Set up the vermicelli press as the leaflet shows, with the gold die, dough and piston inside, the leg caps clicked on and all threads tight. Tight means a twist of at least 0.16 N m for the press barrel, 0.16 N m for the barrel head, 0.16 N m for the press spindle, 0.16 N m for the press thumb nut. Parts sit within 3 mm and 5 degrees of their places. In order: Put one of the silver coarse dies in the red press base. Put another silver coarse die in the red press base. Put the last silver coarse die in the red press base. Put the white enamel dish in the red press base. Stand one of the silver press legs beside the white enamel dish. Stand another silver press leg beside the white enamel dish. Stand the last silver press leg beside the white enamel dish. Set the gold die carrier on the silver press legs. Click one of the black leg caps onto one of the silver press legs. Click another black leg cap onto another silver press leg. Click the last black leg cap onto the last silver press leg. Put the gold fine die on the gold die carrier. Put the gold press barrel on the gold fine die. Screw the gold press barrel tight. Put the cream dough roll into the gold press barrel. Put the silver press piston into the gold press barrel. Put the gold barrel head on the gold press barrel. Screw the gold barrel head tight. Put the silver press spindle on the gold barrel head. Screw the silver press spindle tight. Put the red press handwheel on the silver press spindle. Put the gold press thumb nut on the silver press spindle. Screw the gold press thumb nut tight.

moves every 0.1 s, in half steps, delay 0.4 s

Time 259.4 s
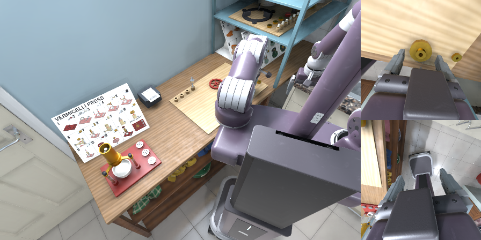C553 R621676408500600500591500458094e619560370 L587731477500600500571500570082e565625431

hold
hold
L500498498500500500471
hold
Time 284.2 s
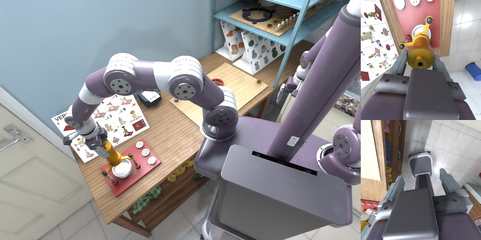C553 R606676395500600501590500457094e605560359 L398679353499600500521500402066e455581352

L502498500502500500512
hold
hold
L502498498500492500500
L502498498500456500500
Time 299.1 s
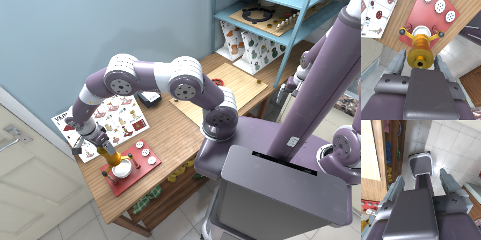C553 R606676395501600501590500457094e605560359 L398678353499600501588501452076e455580352

L530480555500476500491
L540500575500468498500
L545514585500464498495
L547524587500462500500
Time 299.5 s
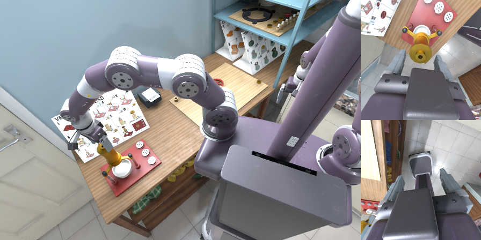C553 R606676395500600501590500457094e605560359 L399669355499600501589502455072e459574353

L547528585502462500495
L548528583502462498500
L548530583502462498494
L546532583502462498500
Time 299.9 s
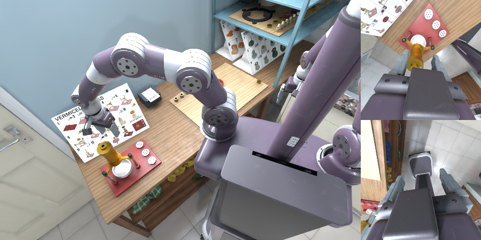C553 R606676395501600500590500457094e605560359 L408670372499600500598501479062e464571363

L546532583502464498495
L546532583502464500500
L544530579502464500500
L536522562502472500500
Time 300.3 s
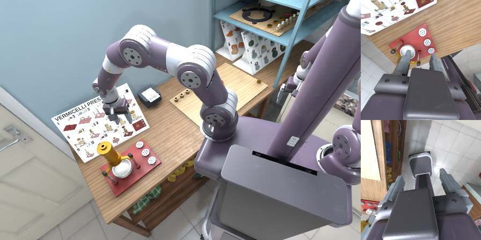C553 R606676395500600501590500457094e605560359 L419678392499600499599501512051e466573373

L526516543502482498500
L514508522502490498500
L504500504502496500503
hold
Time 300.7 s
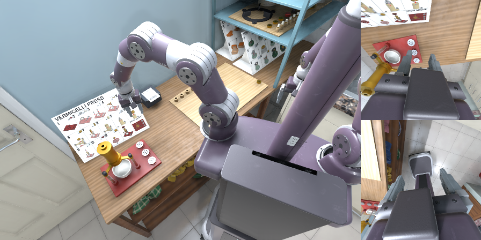C553 R606676396500600500590500457094e605560359 L427684407499600499594501534046e469577383

L500498496500502500500
hold
L502498498500500500503
L502498498500500500503
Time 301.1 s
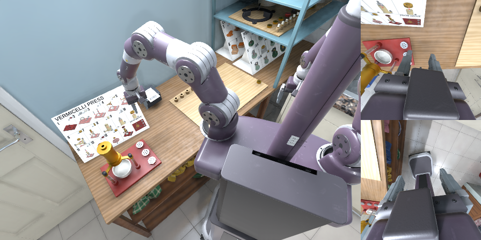C553 R606676396500600500590500457094e605560359 L429685412500600500591500541046e469577384

L500498498500500500495
hold
hold
hold
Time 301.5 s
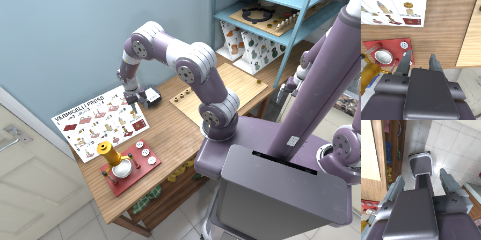C553 R606676396500600500590500457094e605560359 L430685412500600500592500540049e469578385

hold
hold
L502498496
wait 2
L500498498
hold
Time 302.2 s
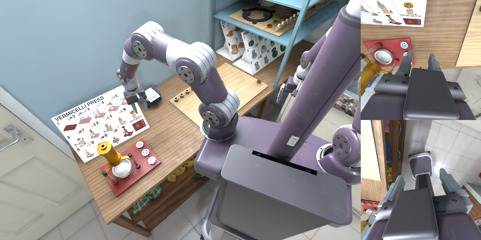C553 R606676396500600500590500457094e605560359 L429685411500600499592500540044e469578385

B501500500
B507496500
B519490500
B531483501
B541477501
B548473501
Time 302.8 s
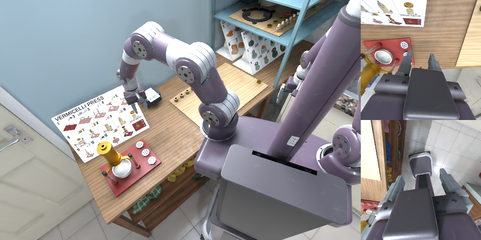C553 R607676396501600501590500457094e606560360 L430686412500600500592500540044e470578385

B551472501
B549474501
B542477501
B532482500
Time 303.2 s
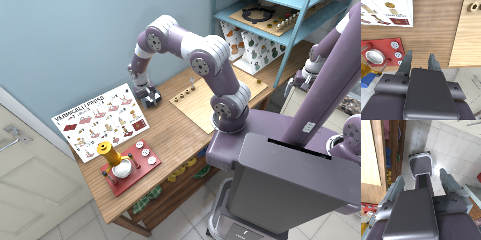C553 R626676410500600500590500457094e622560371 L449685425500600499591500540044e486577396

B521489500
B509496500
hold
hold
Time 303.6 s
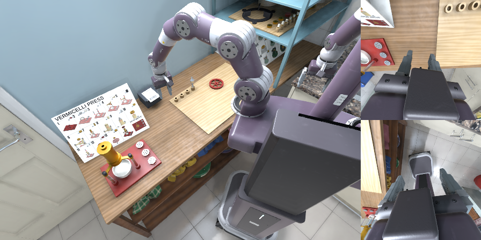C553 R640677421500600500590500457094e638560383 L463685436500600499591501541044e502578408

hold
hold
hold
hold
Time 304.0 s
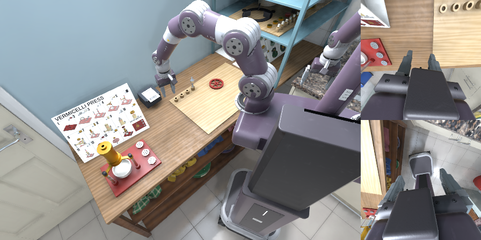C553 R641676421501600501590500457094e640560385 L464685436500600500591500541044e504578410

hold
hold
hold
L511502513500492500500
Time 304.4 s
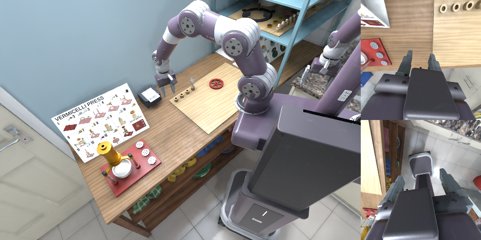C553 R642676422500600500590500457094e640560385 L465685437500600499591500541044e505578410

L523506535500484500500
L532510556500476500500
L539514570502470500500
L542518579502466500500
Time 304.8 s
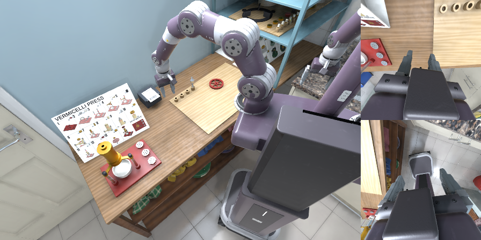C553 R641676422500600501590500457094e640560385 L466686439500600499590500544044e505578411

L544518579502464500500
L546518579502464500500
L546518581502464500500
L544516581502464500500
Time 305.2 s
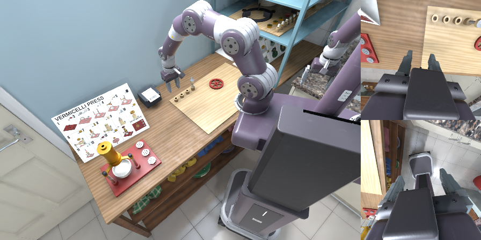C553 R641676422500600500590500457094e640560385 L473689453500600499579501561044e508582420

L546516579502464500500
L546518579504464500500
L544520579504464500500
L542522577504464500500
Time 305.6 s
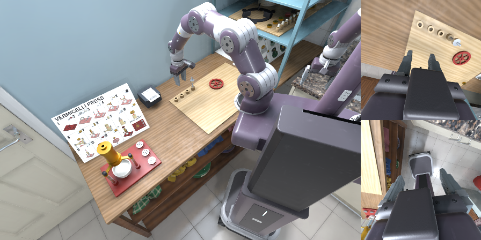C553 R641676422500600500590500457094e640560385 L483694470500600499559501580044e513588431

L539526570502466500500
L527528549502478500500
L517526528504488498500
L507516511
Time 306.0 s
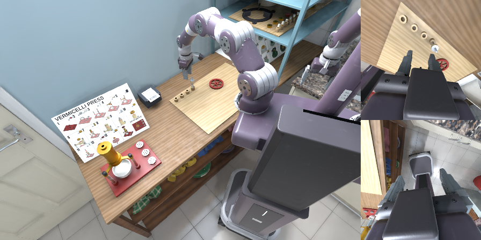C553 R641676422500600500590500457094e640560385 L492699488499600499535501594044e519598440

L502502500502500500500
L500496498
hold
L500500498
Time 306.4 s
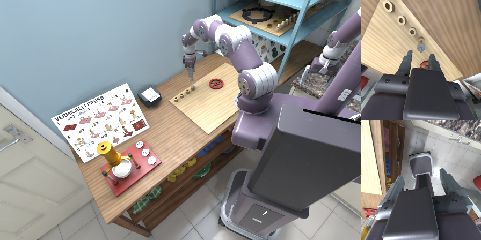C553 R641676422500600500590500457094e640560385 L496704496500600500524500597044e521606445

L500512498
L498524496
L498536496
L500542498
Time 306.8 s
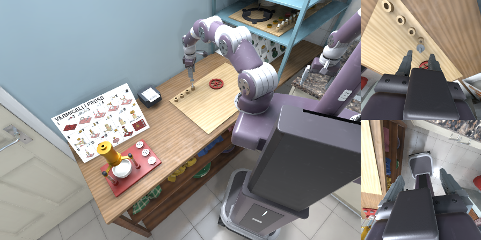C553 R641676422500600500590500457094e640560385 L496705496500600500524500597044e521606445

L500544496
L500540498
L500532498
L502522498
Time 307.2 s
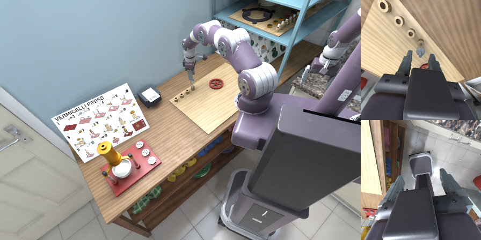C553 R641676422500600500590500457094e640560385 L496714496500600500524500597044e520613446

L502510496
hold
hold
L500496498502500500471
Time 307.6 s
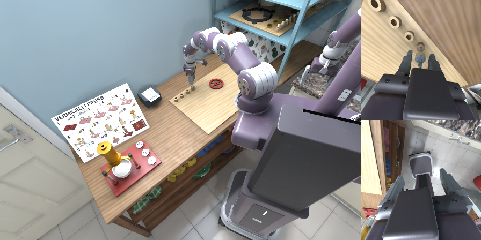C553 R641676422500600500590500457094e640560385 L496720496500600500524500597044e520620446

hold
hold
hold
hold
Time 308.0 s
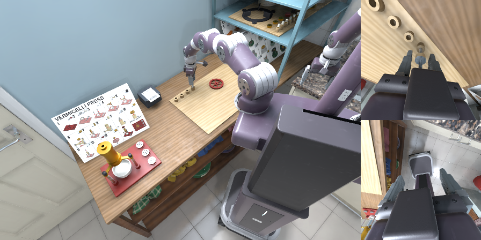C553 R641676422500600500590500457094e640560385 L496720496500600501525499597027e520620446

hold
L500482496
L500466496
L502454498
L501450494498498500500
L494446479498488500500
L485446466500476500500
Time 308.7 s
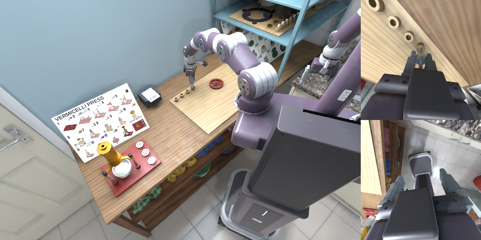C553 R641676422500600500590500457094e640560385 L496717496500600501525499597027e520616446

L477452451500470500500
L474460441498466500500
L473468435498464500500
L471472435500464500500
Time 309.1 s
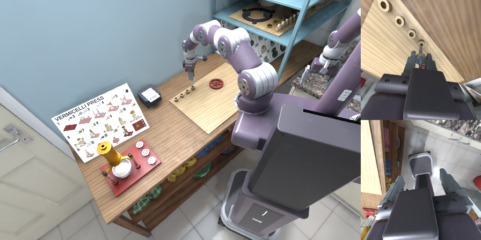C553 R641676422500600500590500457094e640560385 L494707492500600501516499599027e520605443

L471472435500464500500
L471472435498464500500
L471474433498464500500
L471474433498464500500
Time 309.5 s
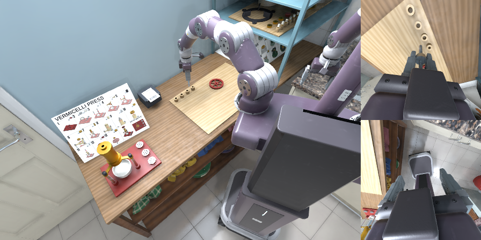C553 R641676422500600500590500457094e640560385 L489700481500600500493499600027e516595436

L471474435498464500500
L469474434500464500500
L469476434500464500500
L471474433498464500500
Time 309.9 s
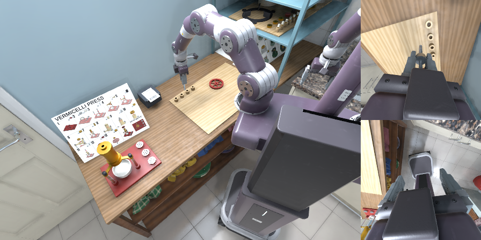C553 R641676422500600500590500457094e640560385 L482695467500600500466500594027e512587428

L471474435498464500500
L473476435500464500500
L478480445500470500500
L482484460498480500500
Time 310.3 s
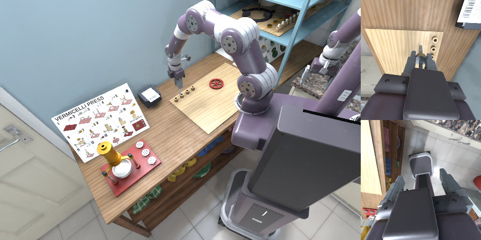C553 R641676422500600500590500457094e640560385 L476690454500600500442500582027e509581419

L490490479498490500500
hold
hold
hold
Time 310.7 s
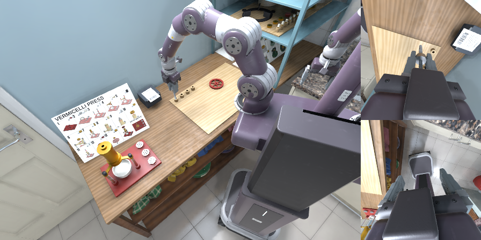C553 R641676422500600500590500457094e640560385 L470686441500600500425500566027e507577412

L502496496
R502488496e500490500 L502486496e500492498
R502472496e500474500 L500470498e500476500
R500458498e498462500 L500456498e500462500
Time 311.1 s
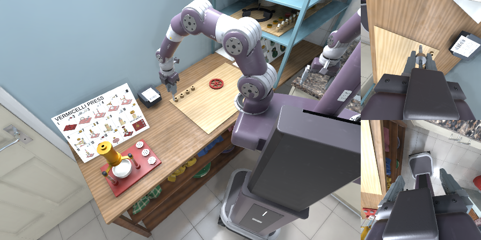C553 R641676422500600500590500457094e640560385 L469685440500600499423501564027e507577412

R500454498e498458498 L502452496e500458498
R502458498e498460500 L502456496e500460500
R502470498e499468506 L500468498e496470502
hold
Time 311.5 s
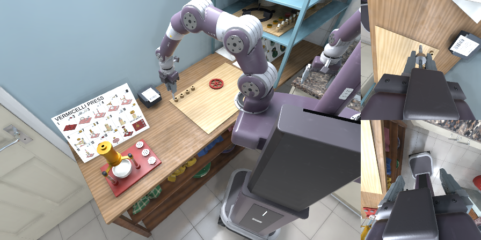C553 R641672422500600500590500457094e640555385 L469681440500600499423501564027e507572412

L502496498
hold
R502496496
hold
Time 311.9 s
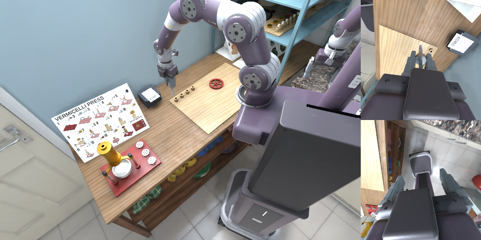C553 R641665422500600500590500457094e640549385 L469673440500600499423501564027e507565412

B499501500
B493504500
B482510500
B470517500
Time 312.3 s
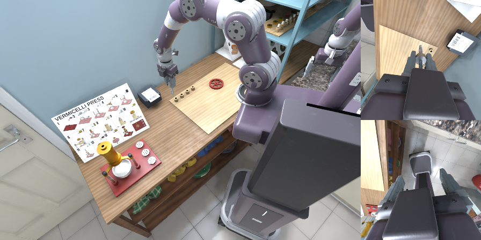C553 R641665422500600500590500457094e640549385 L469673440500600499423501564027e507565412

B460523500
B453527500
B448529500
B447529500
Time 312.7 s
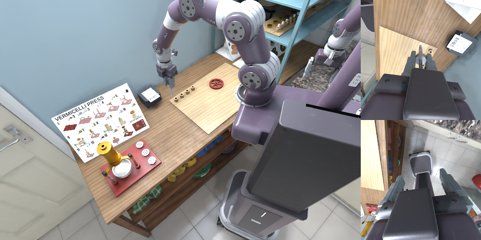C553 R636665418500600500590500457094e633548380 L463673436500600499423500564027e500565407

B450528500
B456526500
B464521500
B474515500
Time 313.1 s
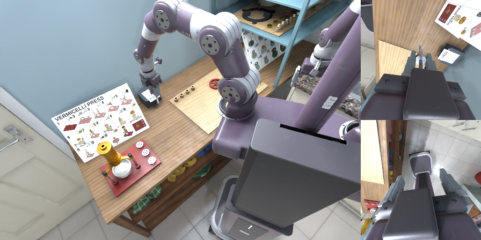C553 R613664402501600500590500457094e613549365 L441674420501600499423501564027e480565392

B486508500
hold
hold
hold
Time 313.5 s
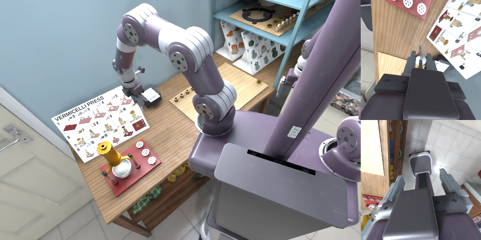C553 R599664392501600501590500457094e598549355 L427674410501600500423501564027e465565382

hold
hold
hold
hold
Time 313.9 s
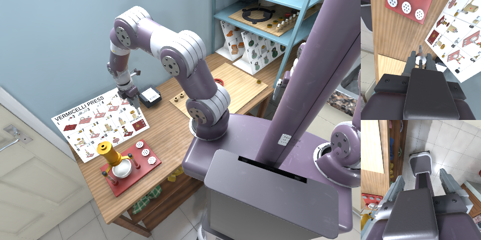C553 R599665391500600500590500457094e597549354 L426673410500600499423500564027e464565381

hold
hold
hold
L494490483500492500500
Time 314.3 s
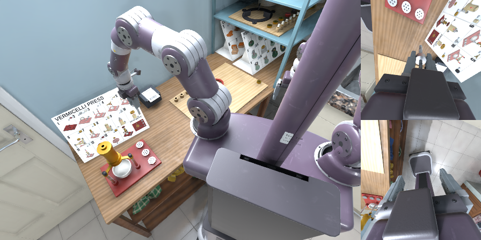C553 R597664391501600500590500457094e597549354 L425674409500600499423501564027e463565381

L485482466500482500500
L479476452500474500500
L476470443500468500500
L474468439500466500500
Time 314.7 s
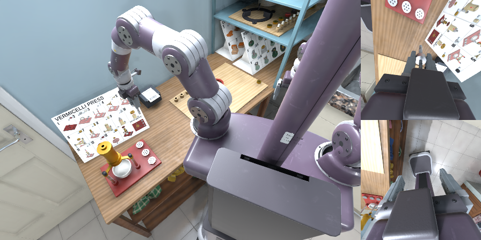C553 R598665391500600500590500457094e597549354 L425673408500600499421501562027e463565380

L474468439500466500500
L474470439500466500500
L472470441498464500500
L472470441498464500500
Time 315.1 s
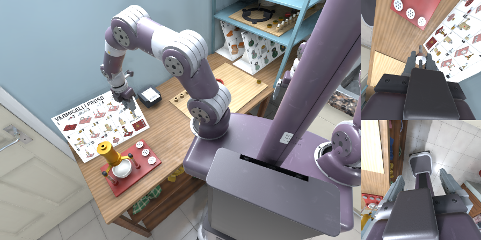C553 R598665391500600500590500457094e597549354 L420668399500600500411500545027e462561373

L474468439500466502500
L474468439500466502500
L474468439498466500500
L474470441498466500500
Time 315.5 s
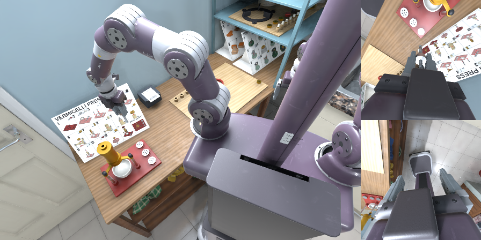C553 R598665391500600500590500457094e597549354 L413661384501600500401501517027e461558365

L474470441500466500500
L474472441500466500500
L472470441500466502500
L474474443498468502500
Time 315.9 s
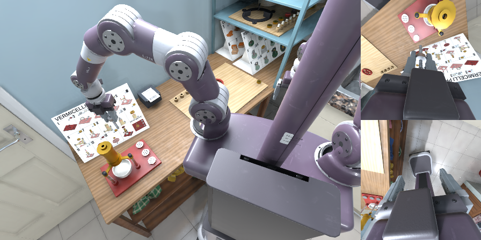C553 R598665391500600500590500457094e597549354 L407655371500600500400500491027e460555358

L478480445498470500500
L486498462500480500500
L492512479
L497510492
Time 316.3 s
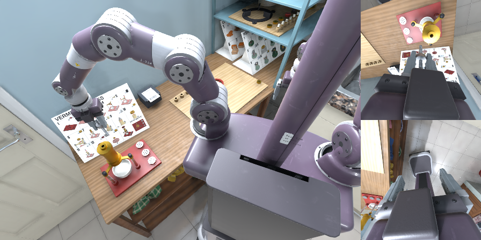C553 R598664391500600500590500457094e597549354 L401649359500600500406500466027e459555352

hold
hold
hold
hold
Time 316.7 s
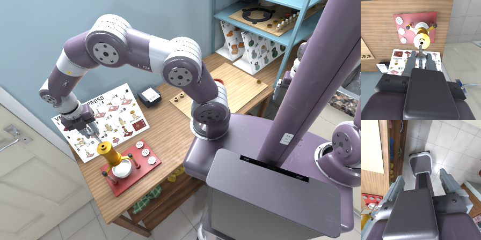C553 R598664391500600501590500457094e597549354 L398650353500600500409500458027e457556349

L502498498500498500500
L502500498
L502504498
L502506498498500500500
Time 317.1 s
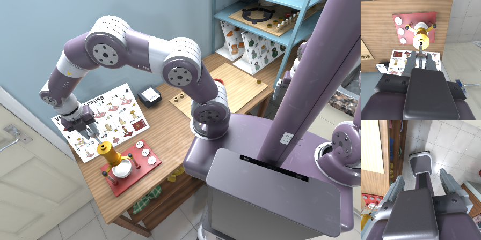C553 R598664391500600500590500457094e597549354 L398650353500600500409500458027e457556350

L502506498
L502506498
L504508498
L504508498
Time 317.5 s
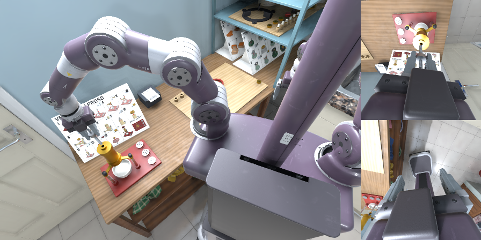C553 R598664391500600500590500457094e597549354 L398652353500600499410500457027e456557350

L502506498
L502506498
L502508498
L502508498
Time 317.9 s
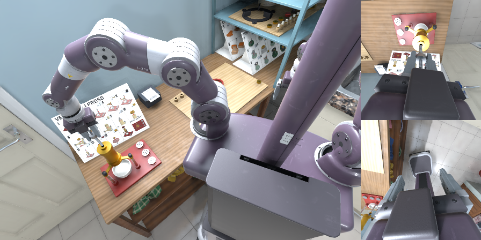C553 R598664391500600500590500457094e597549354 L398654353500600499410500457027e455558350

L502508500
L502506500
L502498498
hold
